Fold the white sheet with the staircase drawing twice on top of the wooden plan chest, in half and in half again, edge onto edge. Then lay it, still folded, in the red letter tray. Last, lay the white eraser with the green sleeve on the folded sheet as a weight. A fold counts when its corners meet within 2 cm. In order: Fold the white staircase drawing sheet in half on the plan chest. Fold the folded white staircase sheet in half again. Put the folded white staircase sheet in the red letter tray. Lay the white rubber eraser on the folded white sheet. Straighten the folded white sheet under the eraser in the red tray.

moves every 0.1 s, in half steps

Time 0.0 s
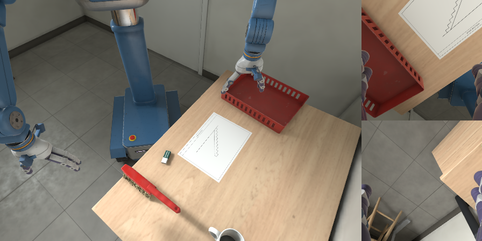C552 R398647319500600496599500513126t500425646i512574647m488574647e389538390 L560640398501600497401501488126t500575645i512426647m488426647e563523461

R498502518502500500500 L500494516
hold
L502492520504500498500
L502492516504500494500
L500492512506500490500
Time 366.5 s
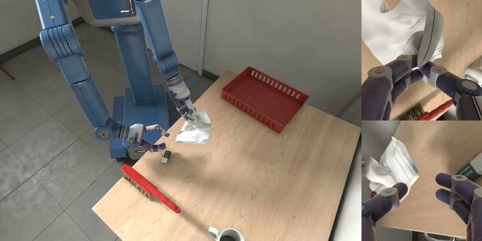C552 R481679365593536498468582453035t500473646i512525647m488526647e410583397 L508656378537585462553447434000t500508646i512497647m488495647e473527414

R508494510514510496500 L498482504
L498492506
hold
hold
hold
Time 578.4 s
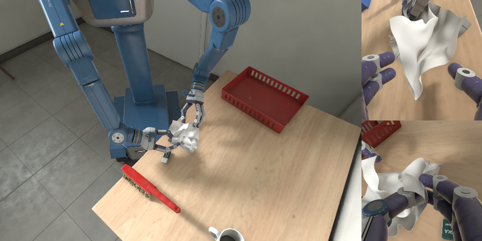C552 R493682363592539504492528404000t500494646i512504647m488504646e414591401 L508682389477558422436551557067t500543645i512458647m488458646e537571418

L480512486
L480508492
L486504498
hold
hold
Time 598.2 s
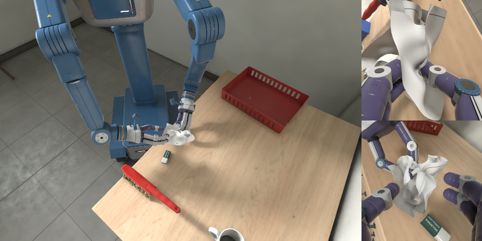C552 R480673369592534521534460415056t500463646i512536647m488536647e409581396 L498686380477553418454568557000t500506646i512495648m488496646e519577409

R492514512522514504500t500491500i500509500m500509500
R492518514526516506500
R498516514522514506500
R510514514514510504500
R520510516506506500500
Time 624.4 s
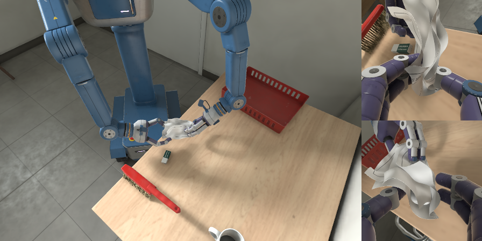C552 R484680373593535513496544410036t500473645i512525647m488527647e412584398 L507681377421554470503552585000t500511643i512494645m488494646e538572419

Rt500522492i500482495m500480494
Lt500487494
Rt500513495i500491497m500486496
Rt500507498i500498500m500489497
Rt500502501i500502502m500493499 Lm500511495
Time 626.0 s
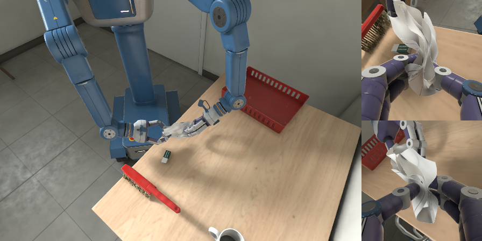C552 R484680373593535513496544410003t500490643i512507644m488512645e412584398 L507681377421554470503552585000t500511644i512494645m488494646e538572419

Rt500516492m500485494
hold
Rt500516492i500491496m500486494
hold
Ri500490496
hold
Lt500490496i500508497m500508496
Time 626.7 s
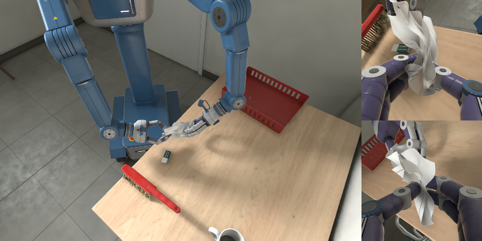C552 R484680373593535513496544410000t500491643i512506644m488510645e412584398 L507681377421554470503552585000t500511644i512494645m488494646e538572419

Lt500502499i500495499m500495499
Rt500516492m500486495 Lt500515502i500481501m500481501
Lt500520502i500477501m500477501
Lt500517502i500478501m500481501
Rt500516492i500490496m500488495
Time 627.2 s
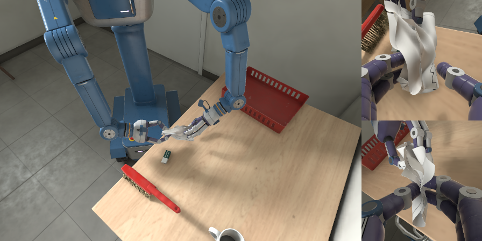C552 R484680373593535513496544410000t500491643i512506644m488507645e412584398 L507681377421554470503552585040t500529646i512471646m488472647e538572419

Li500496500
Lt500501500i500501500
Rt500517491i500489495
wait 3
L512488508
L530470514
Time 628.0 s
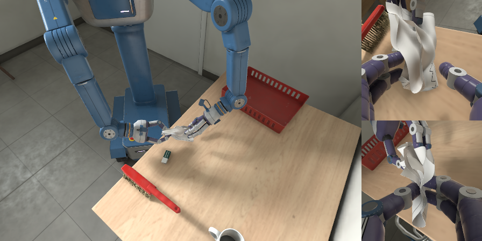C552 R484680373593535513496544410000t500491644i512506644m488507645e412584398 L509679377421554470503552585044t500531646i512470646m488470647e539571419

L540454517
L538446517
L530448516
L522456512
L512470508
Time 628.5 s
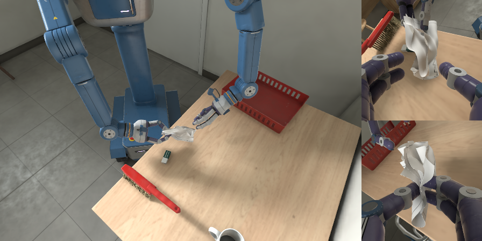C552 R484680373593535513496544410000t500491644i512506644m488507645e412584398 L517667380421554470503552585044t500531646i512470646m488470647e548560427

L506484506
hold
hold
hold
R500492506514506500500 L498494502504498498500t500497500i500502500m500502500
R502490508530510502500 L496488502506496496500t500492498i500506499m500506499
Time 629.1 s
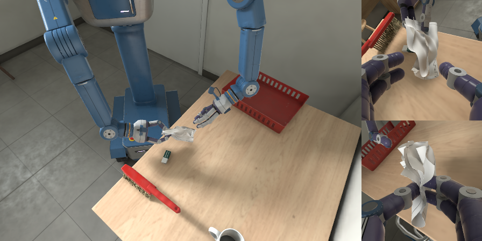C552 R484680373593535513495547412000t500491644i512506644m488507645e412584398 L517666380421554471503551586043t500531646i512470646m488470647e549558428

R502490508536512503500 L494486502508494496500t500496500i500502500m500503500
R500490508534512503500 L494486502510494498500t500491498i500507499m500507499
R500488506536514501500 L494486500510496498500t500502501i500500501m500499501
R502490506536512501500 L494486502510496496500
R502490508534512503500 L496486502510494496500t500505501
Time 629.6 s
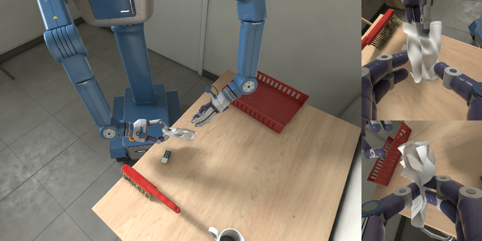C552 R485678374593533514484573434000t500491643i512506644m488507645e412584398 L515663379424559472501544590034t500526645i512474647m488474647e549553429

R500490508534512503500 L496486502508494496500m500499500
R500490508534512501500 L494488502508496496500
R500490506536512501500 L494488500510496496500
R502490506536512501500 L494486500510494496500
R502490506534512503500 L494486502510494496500
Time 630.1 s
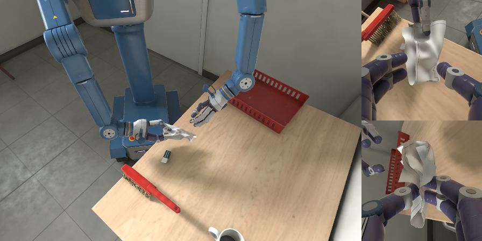C552 R485677374594532514476588459000t500492643i512506644m488507645e413583398 L513661379427563474498537593037t500528645i512474647m488473647e548548430

R502490508534512503500 L496486502508494498500
R500488508534512501500 L496486502508496498500
R500490508536512501500 L494488502510496496500
R500490508536512503500 L492490502510494496500
R502490508534512503500 L494488500508494496500
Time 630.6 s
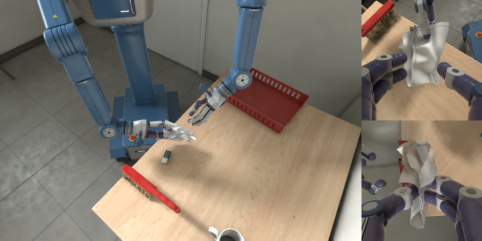C552 R485675374594530513470595496000t500492643i512506644m488507645e413582398 L511658378430568476494528596037t500528645i512474647m488473647e547544430

R504490506534512503500 L494488502508494496500
R502492506534512501500 L494490502510496496500
R500492506536510501500 L492490500510496496500
R500494506536510503500 L492490500508494496500
R502494506536510503500 L492490502508494496500
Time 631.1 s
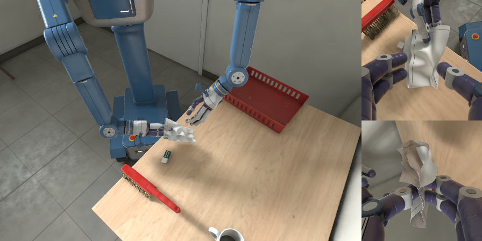C552 R486675374595529513468590531000t500492643i512506644m488507645e413582398 L508656377434572479491521597037t500528645i512474647m488473647e545540429

R502494508536510501500 L492492502508494496500
R500494508536510501500 L492494502508494496500
R500494506536510503500 L490494500508494496500
R502494504534510503500t500516492 L490492500508494496500
R502494506534510503500 L490492500508494496500
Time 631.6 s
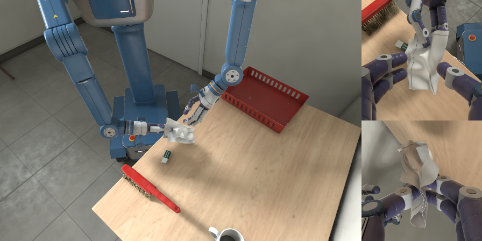C552 R486674375595528513470575558000t500492643i512507645m488507645e413583398 L506655376437575481487514598037t500528645i512474647m488473647e541536427

R502494508536510501500m500487494 L490494500508494496500
R502494506536510501500 L490496502508494496500
R500494506536510503500 L490496502508494496500
R500494506536510503500 L490494500506494496500
R502494506536510501500 L490494500506494496500
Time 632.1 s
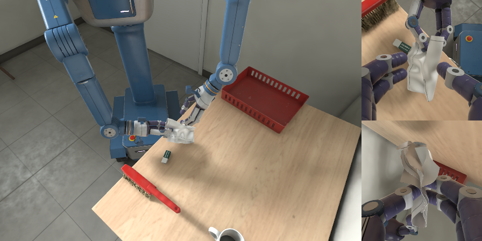C552 R487674375596526513475548584000t500492643i512507645m488507645e413583398 L502654375441579483482507598037t500528645i512474647m488473647e536533425

R502494508536510501500i500488494 L490494500506494496500
R502494508536510503500 L492496500508494496500
R502494506536510503500 L492496500508494496500
R500494506534508501500 L492496502506494496500
R500494506520506500500 L494496502
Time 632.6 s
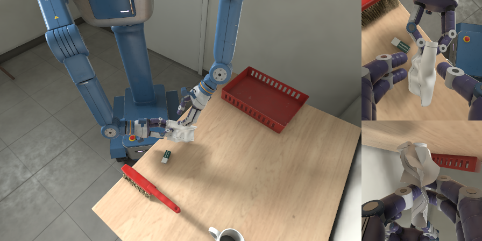C552 R487674375596525513483517597000t500492643i512507645m488507645e413584399 L500653375445582486477502597037t500528645i512474647m488473647e531531423

R500494506506502500500
hold
hold
hold
hold
L486516508502502496500t500498499i500502499m500502499
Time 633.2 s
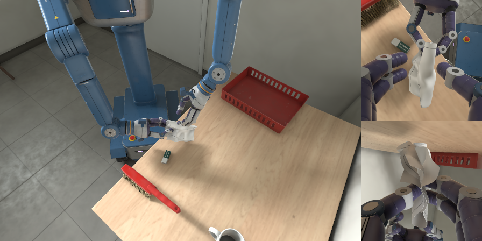C552 R487674375596524513484514598000t500492643i512507645m488507645e413584399 L499653374445582486477501597037t500528645i512474647m488473647e531531422

L474532512504504492500t500492498i500506498m500506498
L468538513504504490500t500498500i500502500m500502500
L470536508502504492500t500493499i500506499m500506499
L476532506500502496500t500499500i500501500m500501500
L484526506t500492498i500506499m500506499
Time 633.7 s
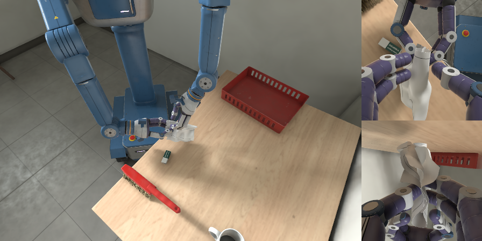C552 R487674375596524513484514598000t500492643i512507645m488507645e413584399 L492663376450586490480500598025t500521644i512479646m488479646e520535415

L492514504t500503501i500498501m500498501
hold
hold
hold
Lt500496500i500505500m500504500
Li500505500
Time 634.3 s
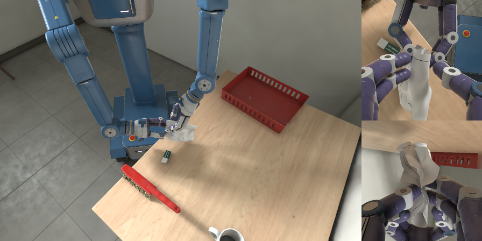C552 R487674375596524513484514598000t500492643i512507645m488507645e413584399 L492665376450586490480500598025t500522645i512480647m488479646e519536413

Li500505500m500505500
Lt500496500i500505500m500505500
Lt500496500i500505500m500505500
Li500505500m500505500
Lt500496501i500505500m500506500
Lt500496500i500505500m500507499
Lt500494500i500506500m500508499
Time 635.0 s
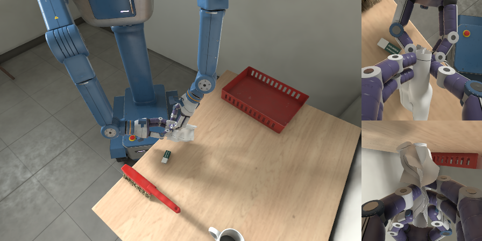C552 R487674375596525513484514598000t500492643i512507645m488508645e413584399 L492664376450586490480500598014t500517646i512487648m488483648e519536414

Lt500499499i500507499m500504499
Li500508499
Li500508499m500502499
Li500508499
Li500508498
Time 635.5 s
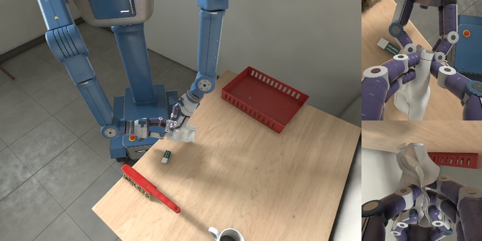C552 R487674375596524513484514598000t500493643i512507645m488508645e413584399 L492664376450586490480500598012t500518646i512493648m488486647e519536414

Lt500495499i500505498m500504499
Lt500491497i500508496m500507498
Lt500487495i500511494m500510496
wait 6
Li500509496
Lm500507498
hold
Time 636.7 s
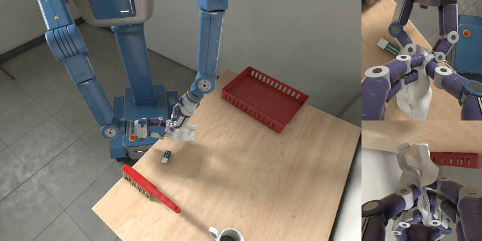C552 R487674375596524513484514598000t500493643i512507645m488508645e413584399 L492665376450586490480500598001t500512644i512497646m488490646e519536413

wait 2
Lt500496498i500502498m500503498
Lt500506500i500489500m500493500
Lt500515502i500478501m500484501
Lt500517502i500476501m500483501
R500496506 Li500483501
Lm500494500
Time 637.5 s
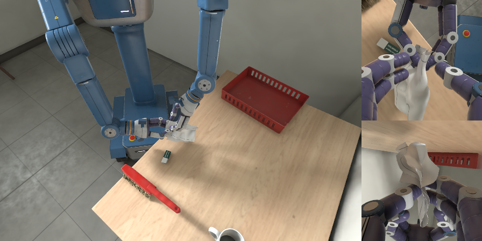C552 R487674375596524513484514598000t500493643i512507645m488508645e413584399 L492664376450586490480500598032t500526645i512477646m488475647e519536413

hold
Li500499500
L516504508
L540512513500502500500
L560522515500504502500
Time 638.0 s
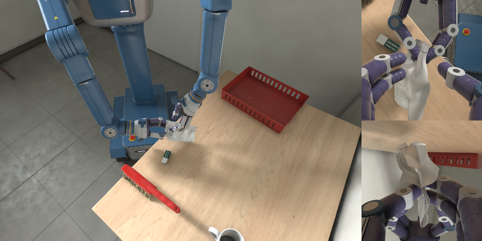C552 R487674375596524513484514598000t500493643i512507645m488508645e413584399 L495666377450586490481500598040t500529646i512472647m488472647e523538415

L566532515498508504500
L562536515498510504500
L552536515500508502500
L538532513
L528526510500500500500
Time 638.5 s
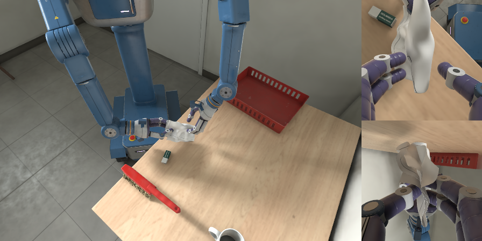C552 R487674375596525513484514598000t500493643i512507645m488508645e413584399 L510675380447584493487500599040t500529646i512472647m488472647e534549418

L516516508
hold
hold
hold
hold
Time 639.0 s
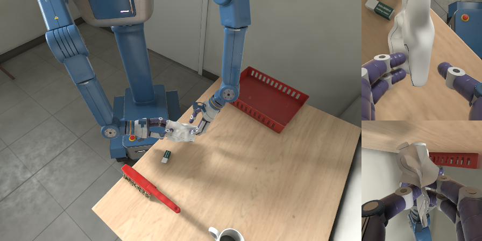C552 R487674375596524513484514598000t500493643i512507645m488508645e413584399 L512677381446584493487500599040t500529646i512472647m488472647e535551418

L500502502t500495500i500505500m500505500
L498506502
L498504502t500495500i500505500m500505500
Lt500495500i500505500m500505500
Lt500495500i500505500m500505500
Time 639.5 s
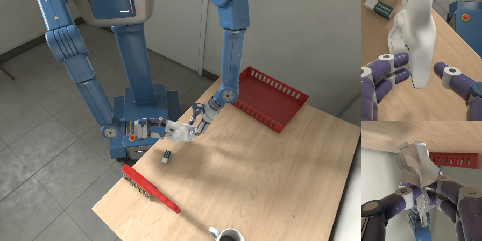C552 R487674375596524513484514598000t500493643i512507645m488508645e413584399 L511678380447584493487500599028t500523646i512478647m488477646e534552417

Lt500495500i500505500m500505500
Lt500495500i500505500m500505500
Lt500495500i500505500m500505500
Lt500494500i500505500m500505500
Lt500494500i500506500m500505500
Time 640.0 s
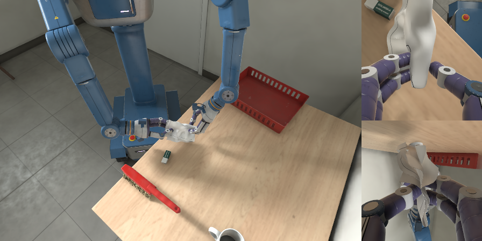C552 R487674375596524513484514598000t500493643i512507645m488508645e413584399 L511678380447584493487500599016t500517646i512483647m488485647e534552417

Lt500494499i500507499m500505500
Lt500493499i500508499m500505500
Lt500497499i500508499m500505500
Lt500498499i500503499m500506500
Li500503498m500506499
Lm500507499
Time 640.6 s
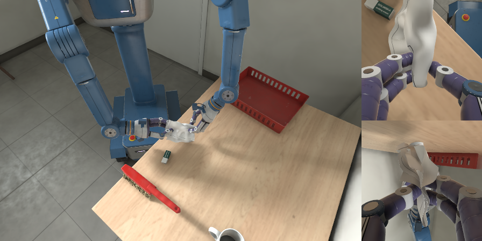C552 R487674375596525513484514598000t500493643i512507645m488508645e413584399 L511678380447584493487500599010t500516647i512485648m488491647e534552417

Lm500507499
Lt500504499i500496499m500489499
Lt500510498i500489498m500480498
Lt500511498i500488499m500478498
Lt500507500i500493500m500489500
Lt500501500i500498500m500499500
